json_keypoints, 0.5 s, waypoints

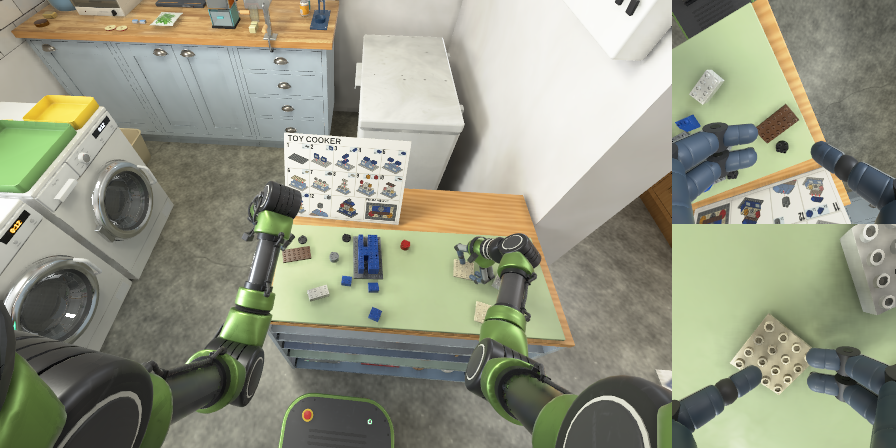R 574 -378 32, -1 0 -100, -81 -59 0, 36, tips 0 -27 129, 12 26 131, -12 26 130. L 542 226 185, 0 0 -100, 49 87 0, 44, tips 0 31 129, 12 -30 130, -12 -30 131. Base. Camera 105 6 932, 56 5 -83, 9 -100 0
{"right": {"points": [574.9, -378.6, 152.4, 596.8, -361.6, 32.3, 551.3, -394.6, 32.5], "thumb": [0.0, -26.9, 128.7], "index": [11.5, 26.5, 130.5], "middle": [-11.5, 26.4, 130.4]}, "left": {"points": [542.5, 226.6, 305.5, 558.0, 253.8, 185.4, 526.9, 198.3, 185.6], "thumb": [0.0, 31.1, 129.5], "index": [11.5, -29.6, 130.4], "middle": [-11.5, -29.7, 130.6]}, "base": [0.0, 0.0, 0.000]}

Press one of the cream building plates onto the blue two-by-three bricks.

{"right": {"points": [574.6, -378.9, 151.1, 598.1, -361.0, 31.0, 549.8, -396.0, 31.1], "thumb": [0.0, -29.1, 129.6], "index": [11.5, 28.2, 130.9], "middle": [-11.5, 28.0, 130.9]}, "left": {"points": [542.9, 227.2, 305.3, 558.4, 254.8, 185.2, 526.6, 198.7, 185.5], "thumb": [0.0, 31.3, 129.5], "index": [11.5, -29.7, 130.3], "middle": [-11.5, -29.6, 130.4]}, "base": [0.0, 0.4, 0.000]}
